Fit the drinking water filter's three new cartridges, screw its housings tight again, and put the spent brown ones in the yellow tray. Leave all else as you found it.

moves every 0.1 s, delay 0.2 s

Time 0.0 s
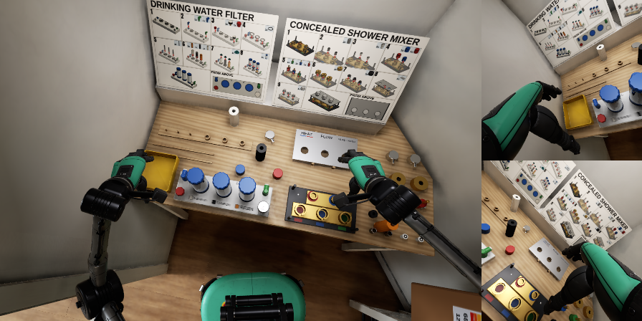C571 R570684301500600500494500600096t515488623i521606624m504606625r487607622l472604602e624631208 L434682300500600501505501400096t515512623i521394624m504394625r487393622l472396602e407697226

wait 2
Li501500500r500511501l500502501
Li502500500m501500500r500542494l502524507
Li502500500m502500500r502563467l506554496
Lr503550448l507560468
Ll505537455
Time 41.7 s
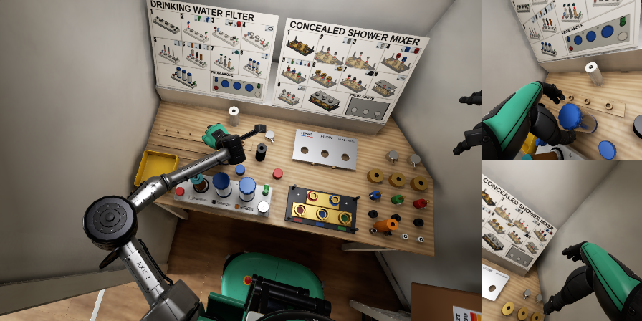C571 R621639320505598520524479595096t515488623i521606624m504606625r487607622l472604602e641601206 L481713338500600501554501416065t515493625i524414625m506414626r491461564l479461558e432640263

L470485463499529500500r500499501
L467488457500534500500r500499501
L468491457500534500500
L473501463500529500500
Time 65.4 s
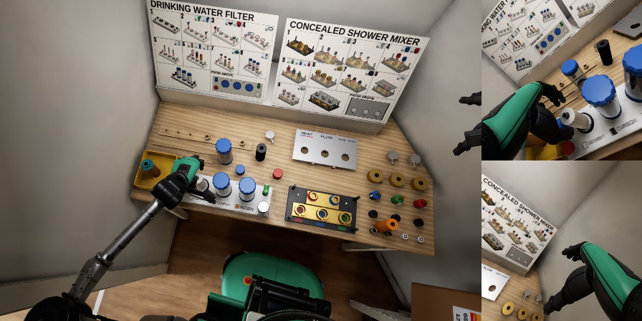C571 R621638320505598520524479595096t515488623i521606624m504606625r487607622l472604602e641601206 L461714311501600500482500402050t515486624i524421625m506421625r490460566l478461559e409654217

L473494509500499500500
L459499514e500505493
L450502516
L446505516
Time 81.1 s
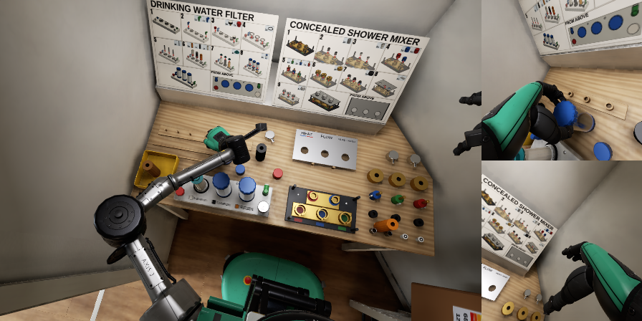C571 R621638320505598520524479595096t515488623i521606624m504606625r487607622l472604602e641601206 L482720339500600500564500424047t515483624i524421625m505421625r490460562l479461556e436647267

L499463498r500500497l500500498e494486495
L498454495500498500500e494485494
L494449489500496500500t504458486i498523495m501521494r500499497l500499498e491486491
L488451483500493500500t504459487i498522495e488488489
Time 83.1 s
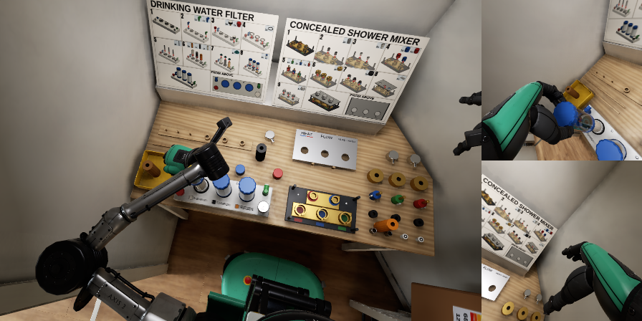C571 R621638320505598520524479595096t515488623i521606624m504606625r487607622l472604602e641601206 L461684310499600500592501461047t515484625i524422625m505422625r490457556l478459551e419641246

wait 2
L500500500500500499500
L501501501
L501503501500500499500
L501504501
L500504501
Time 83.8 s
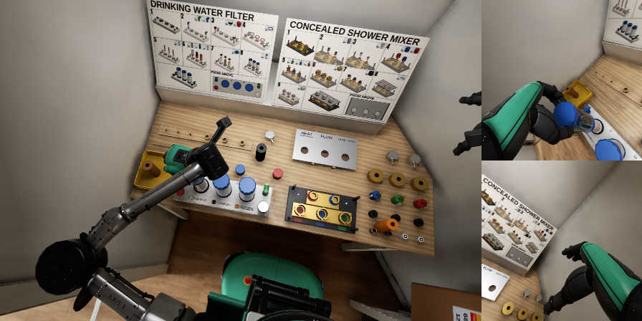C571 R621638320505598520524479595096t515488623i521606624m504606625r487607622l472604602e641601206 L461684311500600500592500460047t515484625i524422625m505422625r490457556l478459551e419641247

L500503500
L500503500t503460487i498522495m501520494
L500504500
L500504499
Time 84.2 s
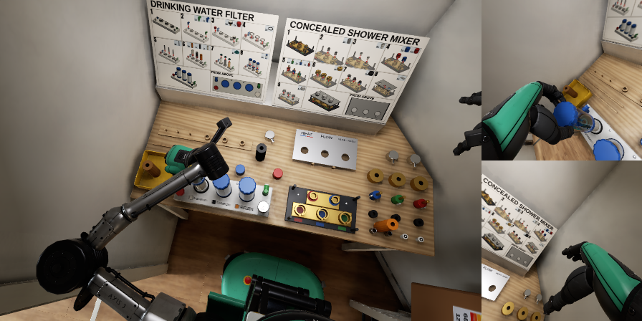C571 R621638320505598520524479595096t515488623i521606624m504606625r487607622l472604602e641601206 L461686311501600500592500461047t515484625i524422625m505422625r490457556l478459551e419641247

L499503499
L499502499
Lt503461487i497521495
hold
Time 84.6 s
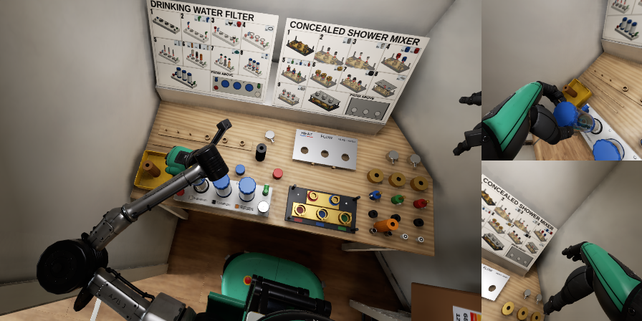C571 R621638320505598520524479595096t515488623i521606624m504606625r487607622l472604602e641601206 L461688311500600500592500461047t515484625i525422625m506422625r490457556l478459551e418642246

hold
L501510499500493500500
L501522499500485500500
L501531499500472500500
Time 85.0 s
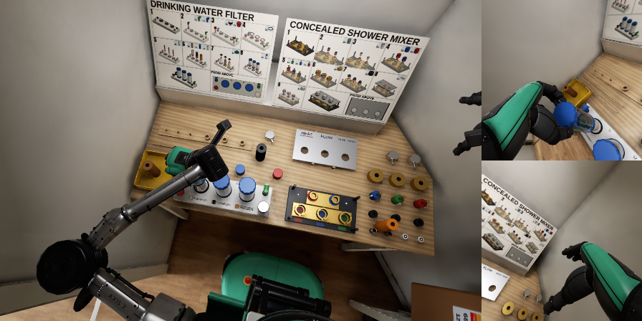C571 R621638320505598520524479595096t515488623i521606624m504606625r487607622l472604602e641601206 L461689311501600501593500464047t514484624i525423625m506422625r490457556l478459551e419642247

L500535500500462500500t505460487
L500534501500466500500e517501523
L500529501500476500500
L500519500501488500500
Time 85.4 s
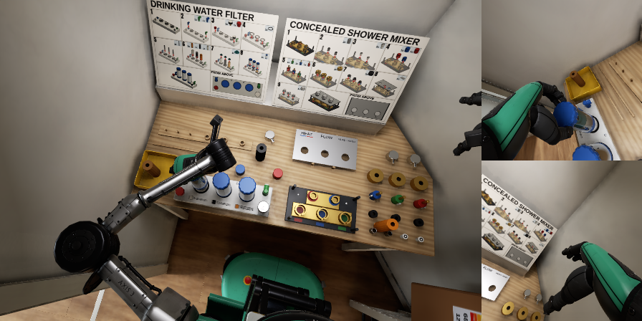C571 R621639320505598520524479595096t515488623i521606624m504606625r487607622l472604602e641601206 L461704310500600500600500509047t514484624i525423625m506422625r490457556l478459551e425643256

L500512498500496500500
L500505499
L500502499
hold
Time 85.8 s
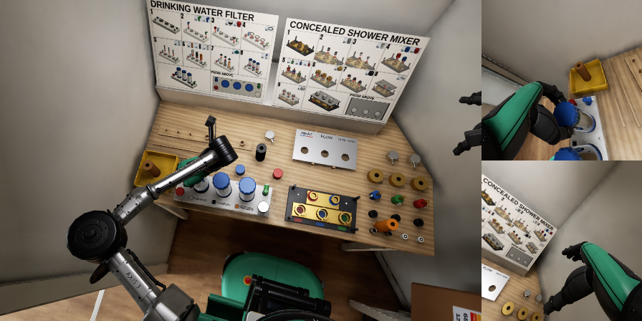C571 R621638320505598520524479595096t515488623i521606624m504606625r487607622l472604602e641601206 L461710310500600501598500521047t515484624i525423625m506422625r490457556l478459551e427644259

hold
L499502500500505500500
L499502499500512500500
L499502499500522499500
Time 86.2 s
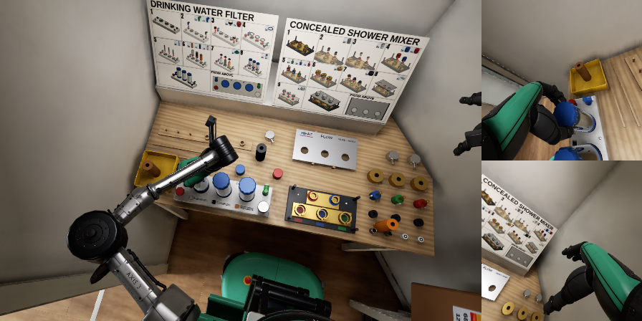C571 R621639320505598520524479595096t515488623i521606624m504606625r487607622l472604602e641601206 L461710311500600501598500518047t515485624i525423625m506422625r490457556l478459551e427644258

L499502500500532499500
L500500500500545500500
L500501500500555500500t505459487i497522495
L500501500500559499500
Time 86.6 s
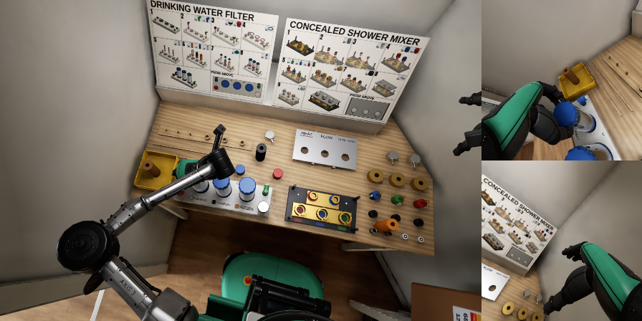C571 R621638320505598520524479595096t515488623i521606624m504606625r487607622l472604602e641601206 L461710310500600500593500462047t515484624i524422625m506422625r490457556l478459551e421645250

L500501500500559499500
L501501500500559499500
L501501500500558499500e488511449
L501501500501553499500
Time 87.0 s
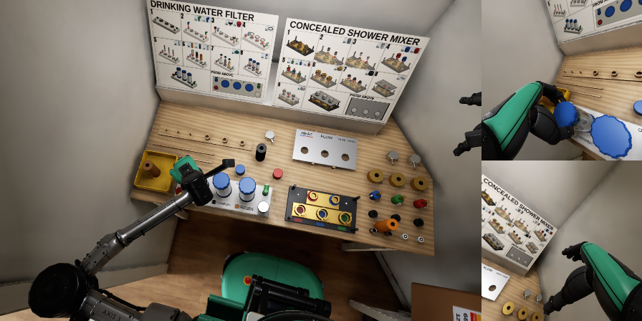C571 R620638320505598520524479595096t515488623i521606624m504606625r487607622l472604602e641601206 L461710311501600499531499405047t515484624i524422625m506422625r490457556l478459551e411649228

L501501500501547499500
L501501500500544499500
L501501501500543499500
L501501501500543499500
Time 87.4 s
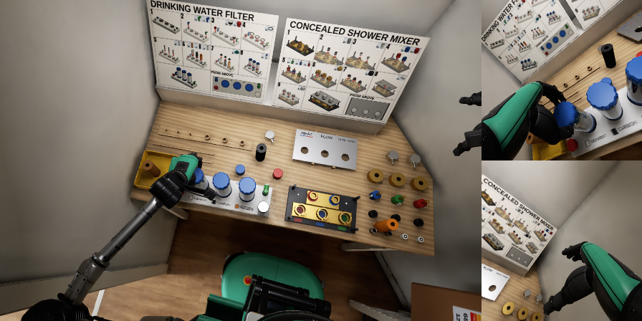C571 R621638320505598520524479595096t515488623i521606624m504606625r487607622l472604602e641601206 L461710311500600499462499407047t515485624i524423625m506422625r490457556l478459551e409651217

L501501500499544499500
L501501500499547500500
L501501500499550500500
L501501500499554500500
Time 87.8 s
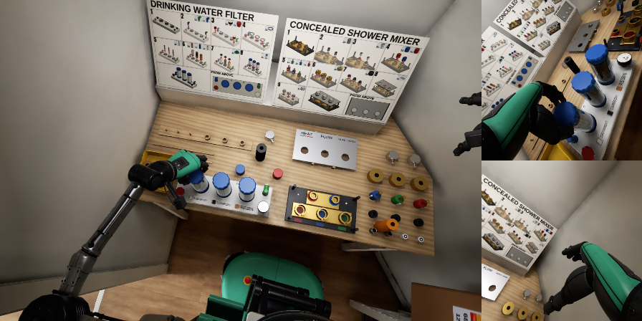C571 R621638320505598520524479595096t515488623i521606624m504606625r487607622l472604602e641601206 L461710311499600499418499443047t516485624i524423625m506422625r490457556l478459551e410650223

L501501500499558500500
L501501500499560500500e521490552
L501501499499560500500
L500501499499560501500e529490548
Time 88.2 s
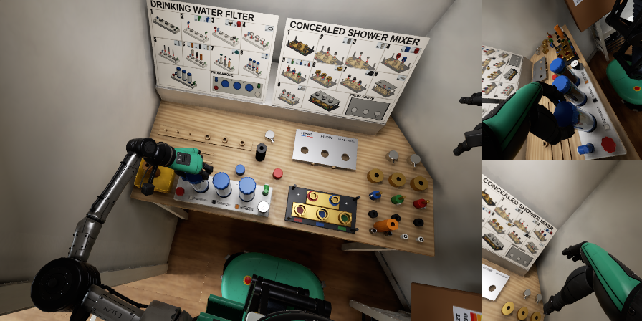C571 R621638320505598520524479595096t515488623i521606624m504606625r487607622l472604602e641601206 L461710311499600500403499523047t516485625i524423625m506422625r490457556l478459551e416647242

L500501499499560501500
L500501499499560501500
L500501500499558501500e525494527
L500501500499548502500
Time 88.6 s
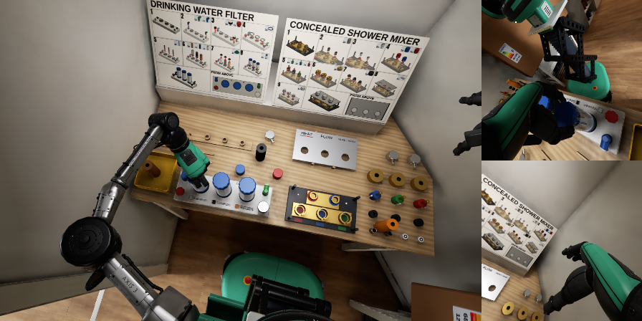C571 R621639320505598520524479595096t515488623i521606624m504606625r487607622l472604602e641601206 L462710311500600501456499590047t516485625i524423625m506422625r490457556l478459551e427644259

L499501500499534502500
L499501500500518501500
Lt502459486
hold
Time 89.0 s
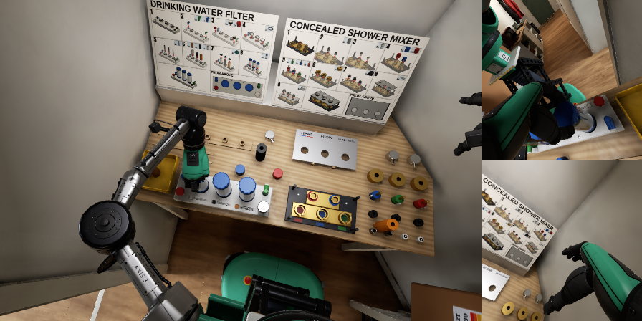C571 R621638320505598520524479595096t515488623i521606624m504606625r487607622l472604602e641601206 L462710311499600501506499600047t517485625i524422625m506422625r490457556l478459551e432642264

hold
L500500500500500500500
hold
hold
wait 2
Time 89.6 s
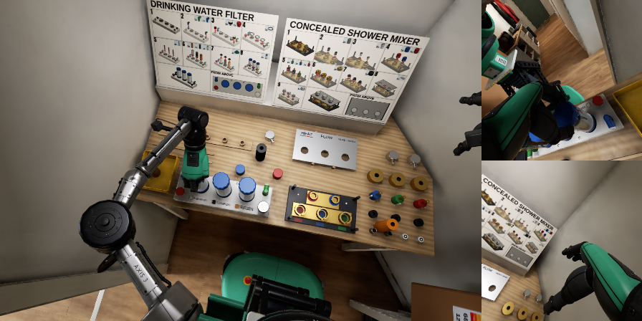C571 R621638320505598520524479595096t515488623i521606624m504606625r487607622l472604602e641601206 L461710311499600500507500600047t516485624i524422625m506422625r490457556l478459551e432642264

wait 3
Lt501461489i497521496m500518495
Lt500480497i498510499m500509498
L500501500500498500500t501500500i501500500m500501500
L500501500500495500500t500501500i500499500m500499500
L500501501500491500500t500501500i500498500m500498500
L500501501500481500500t500501500i499498500m500498500
L500500500500470500500t501502500i500497500m500497500
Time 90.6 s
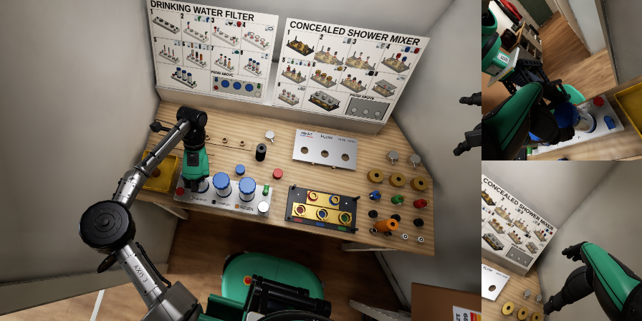C571 R621638320505598520524479595096t515488623i521606624m504606625r487607622l472604602e641601206 L461711311499600500500500600052t515487625i524420625m506420625r490457556l478459551e432643263

L500499500500457500500t500508499i499491500m500492500r500501502l501502502
L500499500500446500500i500491500m500492500r500502506l501502505e478503476
L500500500500441500500t500505500i500495500m500496500r500501504l501502505
L500499499501440499500t500501500i500501500r500503504
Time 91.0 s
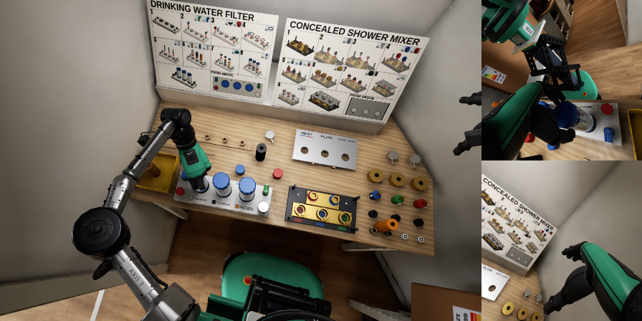C571 R621639320505598520524479595096t515488623i521606624m504606625r487607622l472604602e641601206 L462711311498600499443500582066t515494624i524412626m506413625r490458558l479460553e426644258

L500499499501440499500r500502504l500500502
L500499499501440499500t500499500l500500502
L500499500501440499500
L500498500501441499500r500500502l500500502
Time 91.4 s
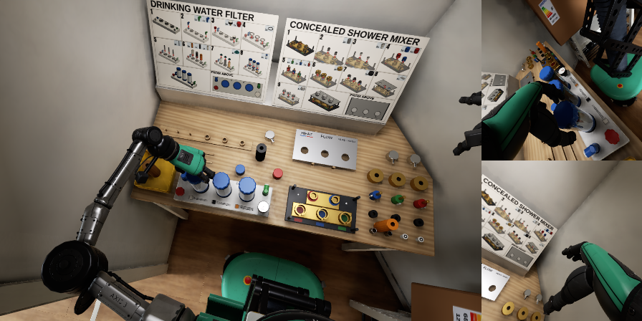C571 R621638320505598520524479595096t515488623i521606624m504606625r487607622l472604602e641601206 L461711311499600499400499507067t515495624i524413626m506412625r490461564l479461557e415647239

L500498499501446499500r500499502e489509455
L500498500501451500500
L501499500501454500500
Re501499500 L501499500502456500500e498502483
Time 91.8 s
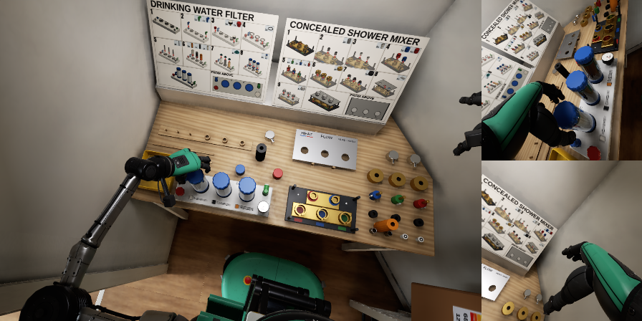C571 R621638320505598520524479595096t515488623i521606624m504606625r487607622l472604602e641602206 L460710311500600499432499426067t515494624i524413626m506412625r490460566l478461559e409651221

L501500500501457500500
L500499500501457500500
L500500500500456501500
L501499501500453501500
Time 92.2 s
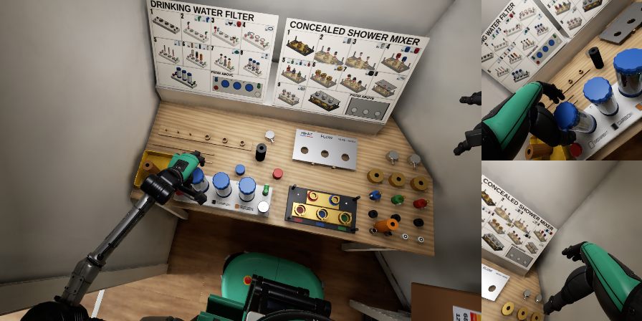C571 R621638320505598520524479595096t515488623i521606624m504606625r487607622l472604602e641601206 L460711311501600500482500402067t515494624i524413626m506412625r490460566l478461559e409651217

L501499501500448501500
L500500500500443501500
L500500500500440502500
L500499500499440502500e526489561
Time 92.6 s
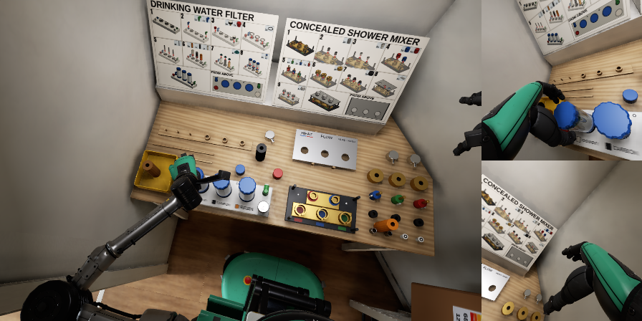C571 R621638320505598520524479595096t515488623i521606624m504606625r487607622l472604602e641601206 L460710311502600501564499423067t515494624i524413626m506412625r490460566l478461559e412649231

L501499500499440502500
L500498500499442502500
L501500499499453501500
L500499499499467501500
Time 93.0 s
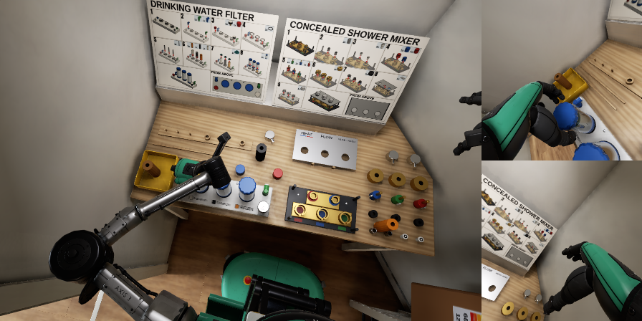C571 R621639320505598520524479595096t515488623i521606624m504606625r487607622l472604602e641601206 L461710310500600502600500498067t515494624i524413626m506412625r490460566l478461559e423646253

L500499499498483501500
L500499499499494500500
hold
hold
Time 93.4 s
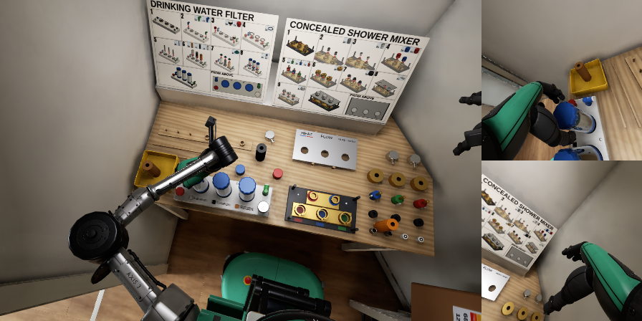C571 R621638320505598520524479595096t515488623i521606624m504606625r487607622l472604602e641601206 L461710310500600501598500521067t515494624i524413626m506412625r490460566l478461559e427646258

Lt500496500i500502500m500503500
L500500500500502500500t500490500i500508500m500508500
L500500500500505500500t500487500i500511500m500512500
L500499500500510500500t500488500i500511500m500512500
L500499500500519500500t500497500i499500500m501500500
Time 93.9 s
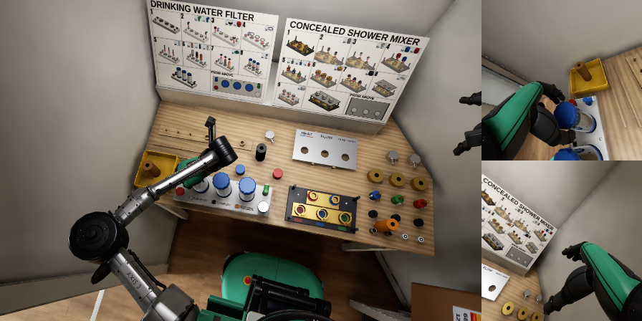C571 R621638320505598520524479595096t515488623i521606624m504606625r487607622l472604602e641601206 L461710310500600501598500519055t515488624i524418626m506418625r490460566l478461559e427646258

L500500500500530500500t501481497i499507499m500506498r500500498l501500499e488498485
L499500500500543500500t502464491i498515497m500514495r500500497l501500497
L499499500500554500500t503457486i499520496m500519494r500500497
L499499500500559500500r500500497l501500497
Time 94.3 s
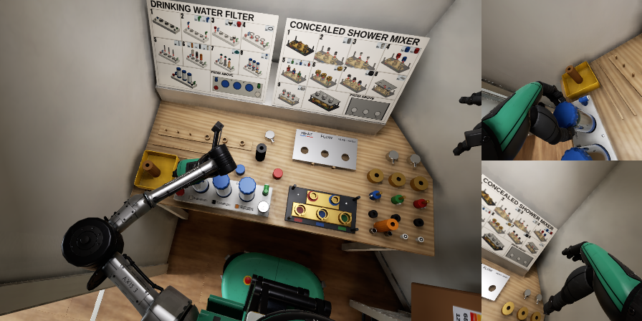C571 R621638320505598520524479595096t515488623i521606624m504606625r487607622l472604602e641601206 L461710310500600500599500484049t516485624i523421626m506421625r490460565l479461559e421646251

L499499500501559500500t503456484i498523495m500522493r500500497
L499499501501559499500r500500497l500500498
L499500501501558499500r500500497l500500498e486509445
L499500501501552499500
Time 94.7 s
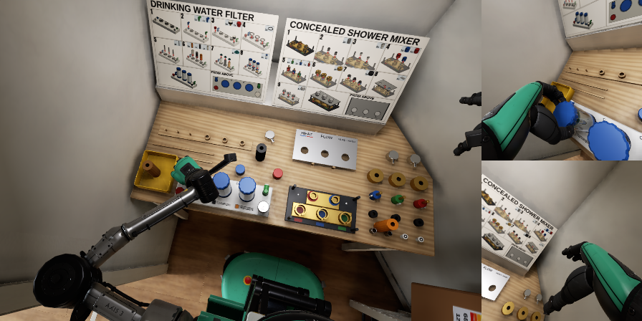C571 R621638320505598520524479595096t515488623i521606624m504606625r487607622l472604602e642601206 L461710311500600499542499409048t516484624i524422625m507421625r490460561l479461555e411649229

L499500501501547499500r500499497l500499498
L499500501501545499500
L499499502501543499500t503457485i498522495
L499499502500541499500t503458486m499521494r499499499l500499499
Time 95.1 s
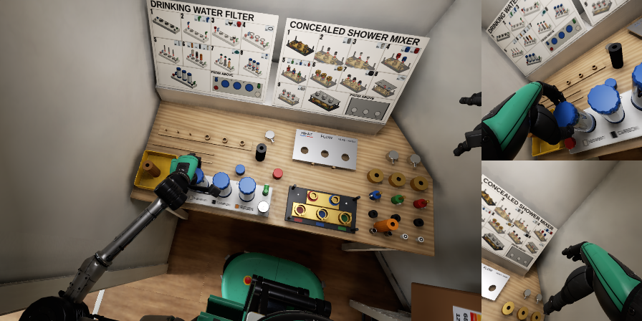C571 R621638320505598520524479595096t515488623i521606624m504606625r487607622l472604602e641601206 L461711311500600500479500402047t516484624i524422625m507421625r490459558l479460553e409650217

L499499502500542499500
L499500502500545499500t503459486i498521495r500499499l500499499
L500500502500547499500
L500500502500552499500t502460487i497520496m499520494r500499499
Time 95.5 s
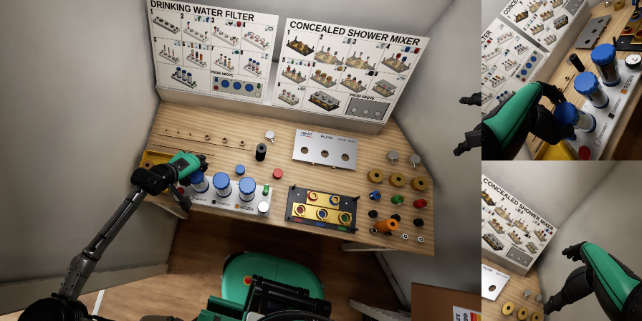C571 R621638320505598520524479595096t515488623i521606624m504606625r487607622l472604602e641601206 L461711311500600500425500434047t517484624i524422625m506422625r490459557l478459551e410649222

L501500502499557499500i497520496r499499499
L501500502499559500500t501460487m500519494e520493553
L501500501499560500500
L501500501499561500500e529491549
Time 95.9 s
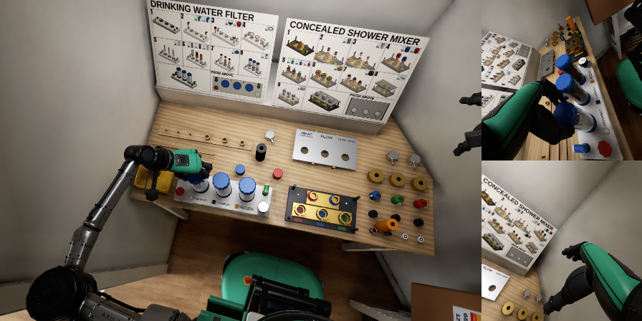C571 R621638320505598520524479595096t515488623i521606624m504606625r487607622l472604602e641601206 L461711311500600500400500507047t517484624i524422625m505422625r490458556l478459551e415647240

L501500501499560500500
L501500500499560501500
L501500500499560501500e526494528
L501499500499550501500
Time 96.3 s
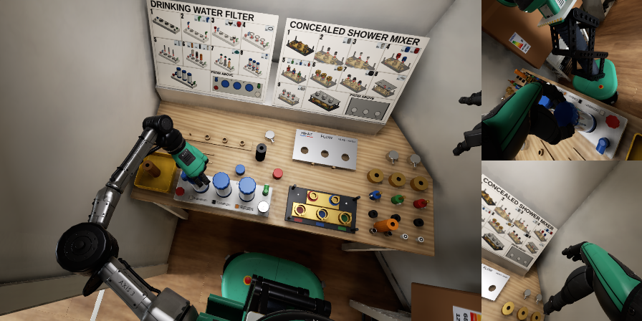C571 R621639320505598520524479595096t515488623i521606624m504606625r487607622l472604602e641601206 L461711311500600500442500582048t517484624i524422625m506422625r489457556l478459551e427645258

L502499500499536501500
L501499500499520500500
L501499499499508500500
hold
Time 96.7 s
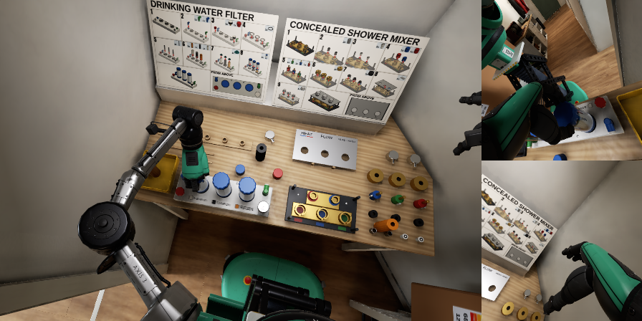C571 R621638320505598520524479595096t515488623i521606624m504606625r487607622l472604602e641601206 L461711311500600500504500600048t517484624i524422625m506422625r489457556l478459551e432644264

hold
Lt500475494i499512498m500512497
L501499499500498500500t500496500i500502500m500502500
L502500499500495500500t500501500i500499500m500499500
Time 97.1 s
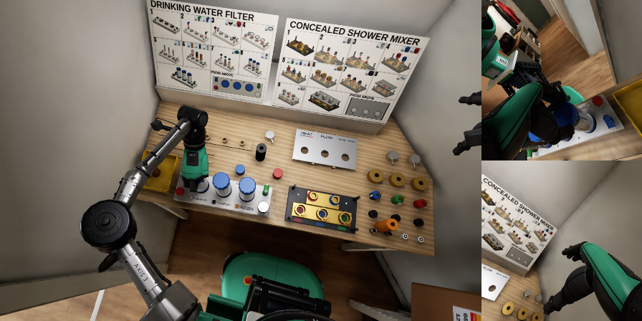C571 R621638320505598520524479595096t515488623i521606624m504606625r487607622l472604602e641601206 L461711311500600499507501600048t516485624i524422625m506422625r489457556l478459551e432644264

L502500499500491500500t500501500i500498500m500499500
L501500500500481500500t500501500i499498500m500498500
L500500500500470500500t500501500i500497500m500497500
L499500500500457500500t500507499i500493500m500493500r500501502l500501501e485502485
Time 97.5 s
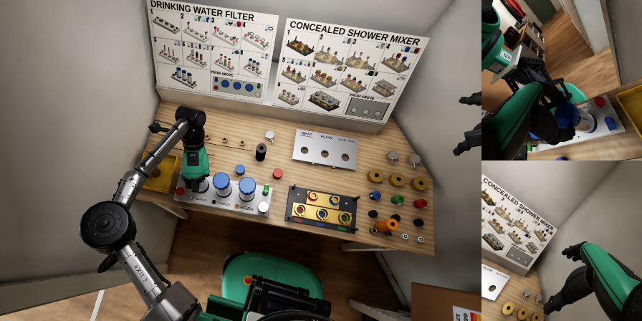C571 R621638320505598520524479595096t515488623i521606624m504606625r487607622l472604602e641601206 L462711311500600499491500600053t516488625i524420625m506420625r489457556l478459551e431644263

L499499500500446500500t499508500i500491500m500491500r500501504l500501503
L499499500500441500500t499505500i500495500m500495500r501503505l501503504
L499499500500440499500i500499500m500499500r500501506l501501505
L499499499501440499500t499499500
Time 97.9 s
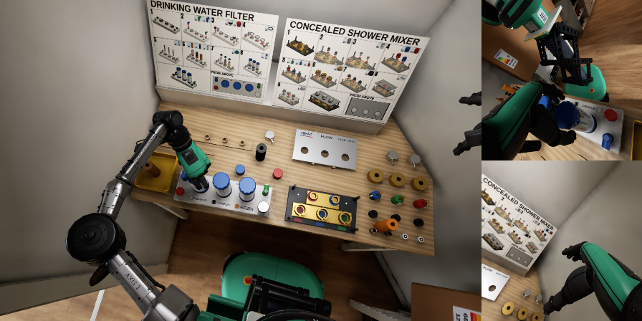C571 R621638320505598520524479595096t515488623i521606624m504606625r487607622l472604602e642601206 L462711311499600499426500568069t516495624i524411626m507411625r490459560l478460554e423646254

L500499499501440500500r500499503l500500503
L500499500501440500500r500500502
L500499500501441499500r500500502l500500502
Re500500501 L500499500501446499500e489507456
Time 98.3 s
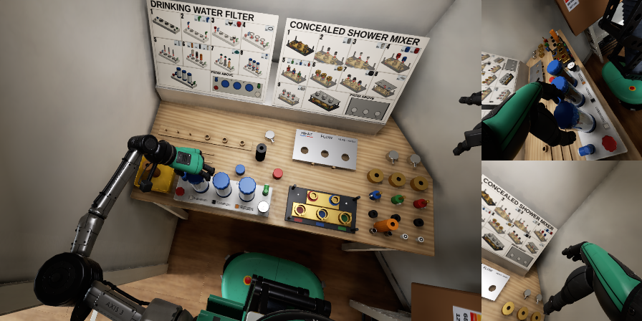C571 R621638320505598520524479595096t515488623i521606624m504606625r487607622l472604602e641601206 L461711311499600499401499486067t515494624i524412626m507412625r490459564l478461558e412648233

L500500500501452499500r500500501
L501499501502455500500
L501500500501457500500
L501499500501459500500e499501491
